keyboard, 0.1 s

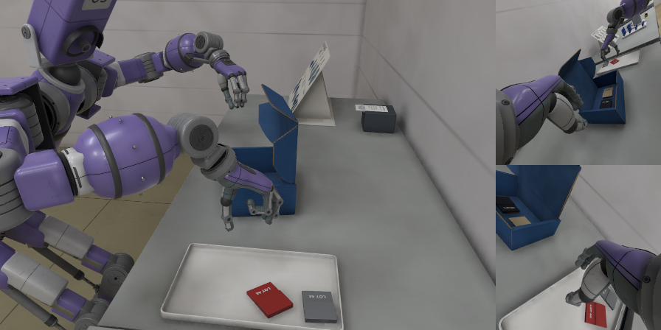R 4 425 682, 1 100 0, 93 -1 38, 62, tips 15 8 124, 24 85 126, 6 85 125, -10 40 66. L -35 335 1171, 20 94 -28, -55 34 76, 26, tips 15 -26 124, 24 -67 125, 6 -67 125, -10 -40 66. Base. Camera 1300, 0 41 91, 100 -1 0

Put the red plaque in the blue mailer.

R> d7 f4 s23 q2 L> x1
